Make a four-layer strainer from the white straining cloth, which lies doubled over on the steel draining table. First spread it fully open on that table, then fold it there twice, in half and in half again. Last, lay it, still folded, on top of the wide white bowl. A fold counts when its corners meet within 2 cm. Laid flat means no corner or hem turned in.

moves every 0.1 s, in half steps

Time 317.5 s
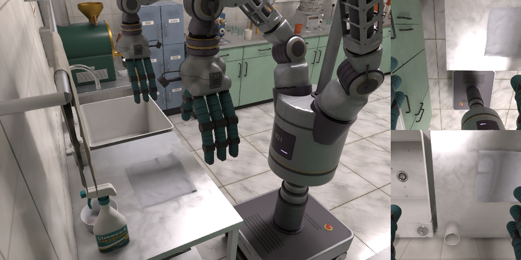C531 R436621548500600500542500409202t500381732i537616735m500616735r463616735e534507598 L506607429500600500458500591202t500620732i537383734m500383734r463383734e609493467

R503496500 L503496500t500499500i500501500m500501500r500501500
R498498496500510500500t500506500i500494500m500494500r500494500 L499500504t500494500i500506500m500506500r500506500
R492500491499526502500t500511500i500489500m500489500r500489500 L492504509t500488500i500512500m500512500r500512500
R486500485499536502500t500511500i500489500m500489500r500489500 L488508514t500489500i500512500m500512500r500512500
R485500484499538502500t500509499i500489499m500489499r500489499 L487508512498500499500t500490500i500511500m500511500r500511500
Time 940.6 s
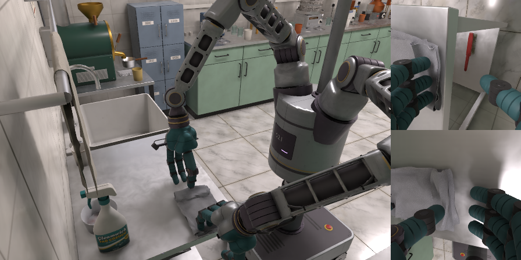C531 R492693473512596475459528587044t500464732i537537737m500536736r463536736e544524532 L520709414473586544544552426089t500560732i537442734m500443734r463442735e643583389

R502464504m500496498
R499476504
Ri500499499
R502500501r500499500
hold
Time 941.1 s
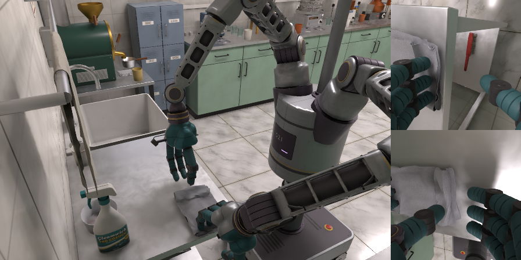C531 R492689474512596475459528587041t500464732i537533735m500533735r463533735e546521532 L521709414473586544544552426090t500560732i537443734m500442735r463442735e643583389

hold
Li500503501
R509496484
R522496450 L502506501m500502500
R534498427e534524445 Li500503500
R536498422e539524443 L502508501
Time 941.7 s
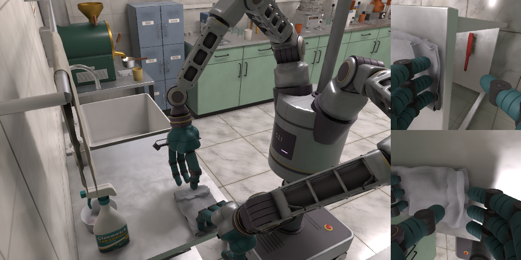C531 R496689465512596475459528587041t500464732i537533735m500533735r463533735e550523527 L521709414473586544544552427090t500560732i537442735m500442735r463442735e643583389

R532500433e529522454
R524498442e520520465 L502508504
R522500453e515520471 L502508504
R517498462e511516478
R515504471499500502500e506516481 Li500503500
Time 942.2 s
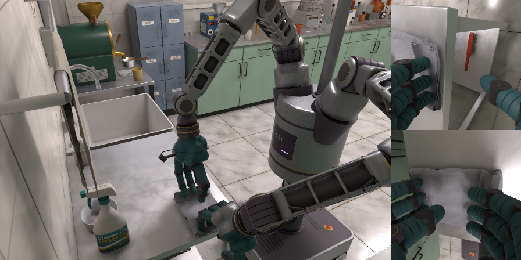C531 R503690449512596476459527587041t500464732i537533735m500533734r463533735e557527518 L521709414473585545544552427090t500560732i537442735m500442735r463442735e643584389

R511514478
R509526484 Li500503499
R508534488 Lr500501500
R505532491
R503522497 Lm500502500
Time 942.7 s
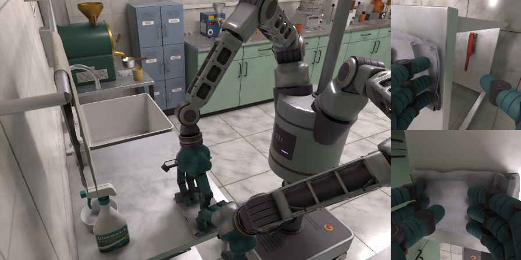C531 R505697444512596476459527587041t500464732i537533735m500533734r463533735e556532514 L521709414473585545544552427090t500560732i537442734m500442735r463442735e643584389

R499512507
R494504516
R492500522 Lr500502500
R490500523 L502508501
R489500528 Li500504501
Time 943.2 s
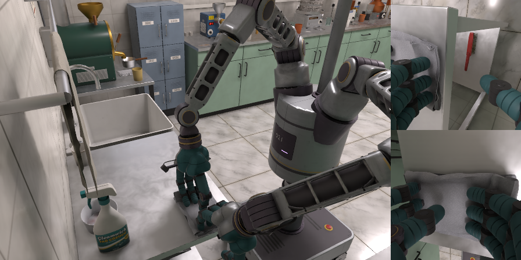C531 R503699447511596475459527587039t500464732i537532734m500532734r463531734e554532515 L521709414473585544544552427090t500560732i537442734m500442735r463442735e643584389

R489500531r500502501
R487500534i500502501m500502501r500503501
R484498537i500503501 Lm500503500
R483498538r500504501 Lr500503500
R483500541i500504501r500504501
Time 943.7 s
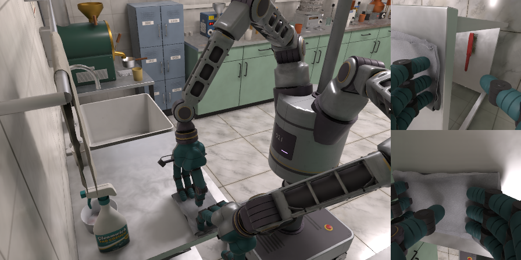C531 R500699455511596475459528587039t500464732i537532734m500532734r463531734e550531520 L520709414473585545544552427090t500560732i537441735m500442735r463441735e643584389

R483500541i500503501m500503501
R480500544i500503501r500506501 Lm500504500
R481500547r500509502 Li500507499r500504500
R482500548i500504501m500504501r500511502 Li500509499m500506499r500505500
R481502550r500514503 Lm500507499
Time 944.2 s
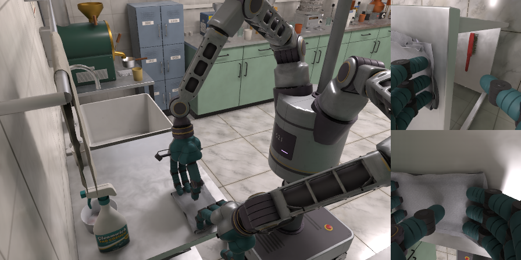C531 R496699463511596474460529587039t500464732i537531734m500531734r463525732e546529526 L520709415473585545544552427093t500560732i537438735m500439735r463439735e643584389

R481502547i500505502m500504501r500515504 Li500511498m500508499r500507499
R480502544i500506502m500505501r500517504 Li500510498m500509499r500509499
R482502542r500517504 Li500510499m500510499r500510499
R483502541i500507502r500517504 Li500507499m500511499
R489502531i500507502 Lm500507499r500509499
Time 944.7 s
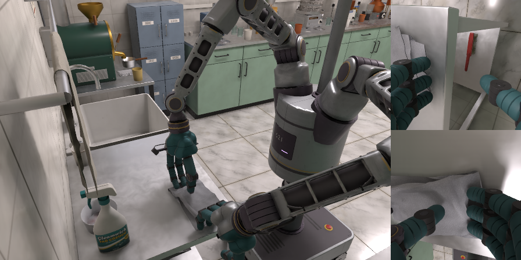C531 R492698472511596474459528587040t500464732i537532735m500533734r463535735e542527530 L520709415473585544544552426090t500560732i537443734m500442734r463441735e643584389

R492502525m500504501
R493500520r500509502
R494490516r500508502 Li500506500
R497476513i500502500m500501501r500506501 Lm500505500
R496460510i500499500m500499500r500502501 Li500505500
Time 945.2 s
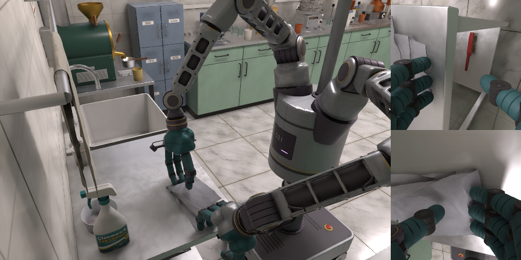C531 R490696476512596475459527587044t500464732i537537736m500536735r463542737e542526532 L520709414473585544543552427088t500560732i537444734m500444734r463443734e643584389

R498450509i500496499m500497499r500494499e519480503 Lm500504500
R499458507i500496499m500497499r500491498e517486499 Li500504500
R502478504r500492498e507498495 Lm500503501
Re499508492 Lr500506500
Rm500499500 Li500503500m500502501r500505500
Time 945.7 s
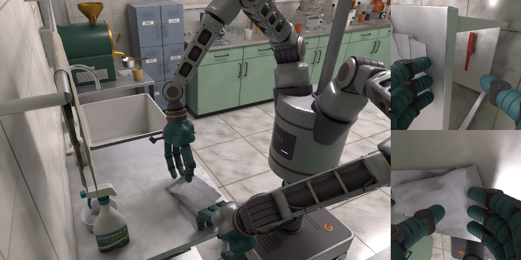C531 R489689477511596475459527587041t500464732i537533735m500534735r463534735e545521534 L520709414473585544544552427088t500560732i537444734m500444735r463443734e643584389

hold
R502496501
R500494503 L503502503
R498484514 L503476503i500502501m500502500
R498474527 L503444503r500504500e495466503
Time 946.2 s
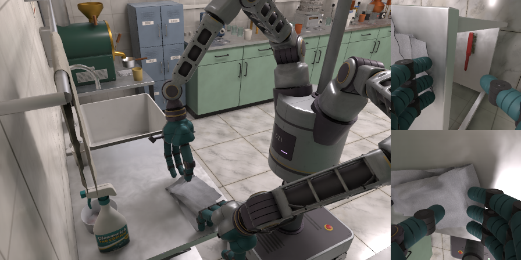C531 R489687479511596476459527587040t500464732i537533735m500533735r463533735e546521534 L521707414473586544544551426087t500560732i537445735m500445735r463447734e644582389

R498466536 L502420504i500498500m500499499r500501500
R500466537 L502418504i500497500m500498500r500496500
R500470537 L502428501r500495500
R500474537 L502438501i500498500m500498500
R498478538 L502450501
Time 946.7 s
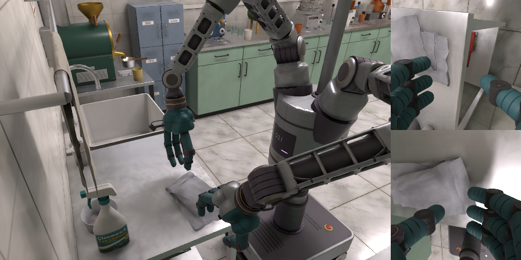C531 R489680488511596475459527587040t500464732i537533735m500533735r463533735e547513541 L521689414474587542545549425089t500560732i537443735m500443735r463443734e646569391

R501482541 L500460503t500497500i500503500m500503500r500503500
R501484541500496500500 L505468504501498498500t500491500i500509500m500510500r500509500
R503486542500494500500 L509472502500496497500t500488500i500512500m500512500r500512500
R503486542502490501500 L516474503498494496500t500488500i500512500m500512500r500511500
R505486544503486503500 L521476503497494495500t500497499i500502499m500501499r500501500
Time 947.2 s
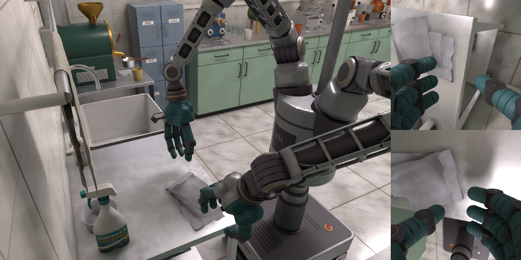C531 R489677498511596476454527585040t500464732i537533735m500533735r463533735e547509549 L523681414474588540548548427066t500549732i537455735m500455735r463455734e648562392

R507488543503480503500 L528476501495492493500t500494499i500504499m500503499r500503500
R507488543505478504500 L531476501494490492500t500499500i500501500m500501500r500499500e512466510
R508488546505474504500 L537478500494486492500t500496500i500504500m500504500r500503500e515458513
R509488548505472504500 L543478500492484491500t500493499i500504500m500504500r500504500e511450518
R508488549506468505500 L548478499492482488500t500499500i500501500m500501500r500501500
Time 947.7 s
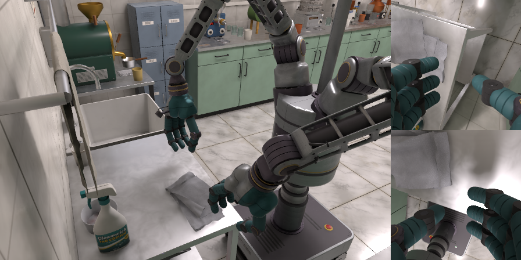C531 R491674510512597481435522572040t500464732i537533735m500533735r463533735e548505555 L532677413476592531561539431058t500544731i537458734m500458734r463457734e653549396

R511490549506466505500 L550480501491482486500t500496500i500502500m500502500r500502500
R510490546505464507500 L551484499491482486500t500502501i500499500m500499500r500500501
R509492545506464508500 L552484501491482486500r500501500
R510494543506464508500 L552486501491482486500m500499500
R511492542506464508500 L551488499491482486500
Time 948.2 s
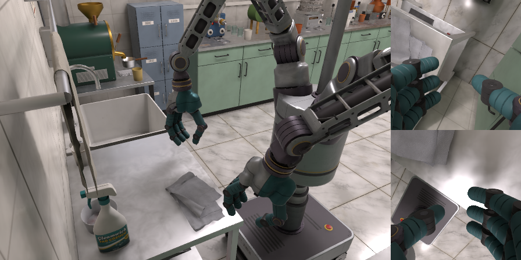C531 R493673522509599488413514547040t500464732i537533735m500533735r463533735e551501560 L546674412482596519576526440059t500545732i537457735m500457734r463458735e656531405

R513494540508464507500 L550488501492482485500
R511494539508466507500 L550488501492482485500r500499500
R511494539506466505500 L551490499489482485500
R513496540505464507500 L551492499489482485500e491468526
R513496537506464508500 L548492502489482485500e490472523
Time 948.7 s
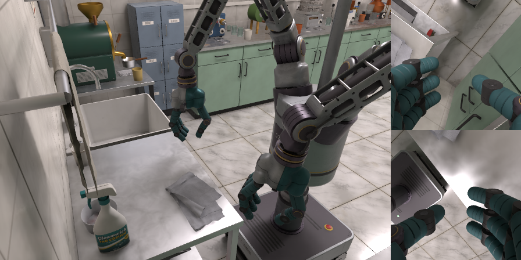C531 R496672532505600495402506517040t500464732i537533735m500533735r463533735e554497565 L559673410491599508588512454059t500545732i537457735m500457734r463457735e656518414

R514496536506466508500 L551494499489482485500
R514496536506466508500 L550494501491482486500
R511496536506468505500 L547494501491482486500
R507496525505478504500 L528494501
R504498511 L510494504498496496500
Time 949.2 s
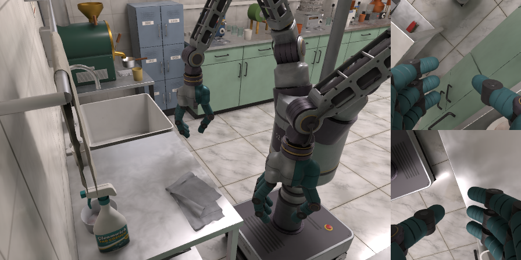C531 R499672540499600499400499490040t500464732i537533735m500533735r463533735e557494569 L570672410499600500594501466059t500545732i537457735m500457734r463457735e655511421

hold
hold
R509506468500516500500t500501500i500499500 L507498504501488498500t500497500i500503500m500502500r500503500
R521514436500530500500m500499500r500498500 L513498506500474500500t500494500i500508500m500508500r500508500
R527518417502536501500 L516500506500468500500i500511500m500511500r500511500
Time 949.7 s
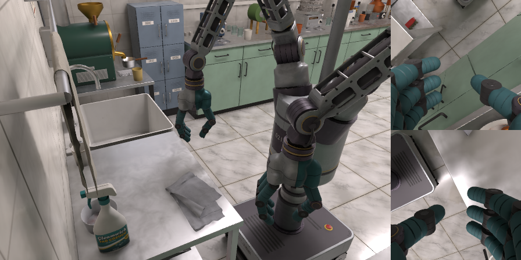C531 R501674530500600500400500505039t500465732i537533735m500532735r463533735e558495562 L572673410500600500598500478052t500542732i537462735m500461734r463462735e655510421

R525518419502536501500i500499500r500499500e526524406 L516500506500468500500t500495500i500505500m500504500r500505500
R524518420500534503500e526526412 L515498507500468500500t500495500i500504500m500505500r500504500
R523518422500534503500 L515498507500468500500t500499500i500501500m500501500r500501500
R526518422500534503500 L515498507500470500500t500496499i500503500m500503500r500503500
R526518422497534503500 L515498507500470500500t500499500i500501500m500499500r500501500
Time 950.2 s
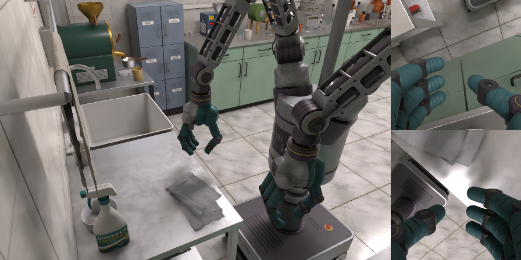C531 R507680509499600503407498537039t500465732i537532735m500532735r463532735e566502539 L575673411500600500600500508041t500537732i537468734m500467734r463468734e654508424

R524518420497534503500 L516498506500468500500t500495499i500502500m500501500r500502500
R523516422497534503500 L518498507500468500500t500499500i500500501r500500501e501500498
R524516420497534503500 L515500507500468500500t500498500i500502500m500502500r500502500
R526518422499534502500 L516500506500468500500t500500501i500499500m500501500r500499500
R523518422499532502500 L515498507500470500500
